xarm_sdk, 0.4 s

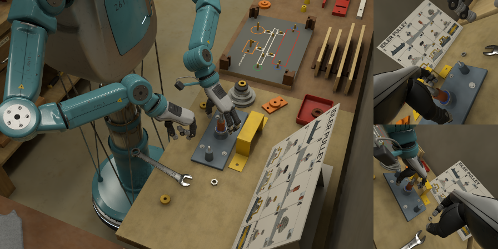R 383 -232 1016, 0 0 -100, 94 34 0, 11, tips 15 28 124, 15 65 125, 6 43 74. L 441 -70 932, 1 0 -100, -94 34 -1, 78, tips 15 0 124, 24 -93 125, 6 -93 125. Base. Camera 730 -896 1899, -30 60 -74, 91 40 -4
right.set_servo_cartesian([383.4, -232.0, 1015.9, -180.0, 0.0, 110.0])
right.set_gripper_position(100)
right.move_thumb(14.9, 28.0, 124.5)
right.move_index(15.0, 65.3, 125.1)
right.move_middle(6.1, 43.4, 74.2)
left.set_servo_cartesian([441.3, -70.5, 931.7, -179.5, 0.3, -110.0])
left.set_gripper_position(692)
left.move_thumb(15.1, -0.1, 124.1)
left.move_index(24.0, -93.2, 125.5)
left.move_middle(6.3, -93.5, 125.4)
base.move(0.0, 0.0, 0.0)

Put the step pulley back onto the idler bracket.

right.set_servo_cartesian([383.4, -232.0, 1015.6, -180.0, 0.0, 110.0])
right.set_gripper_position(103)
right.move_thumb(14.8, 28.1, 124.4)
right.move_index(14.8, 65.1, 125.0)
right.move_middle(5.7, 43.6, 73.9)
left.set_servo_cartesian([440.2, -70.4, 972.1, -179.5, 0.3, -110.0])
left.set_gripper_position(691)
left.move_thumb(15.2, -0.5, 124.1)
left.move_index(23.9, -93.8, 125.3)
left.move_middle(6.2, -93.7, 125.4)
base.move(0.0, -0.1, 0.0)
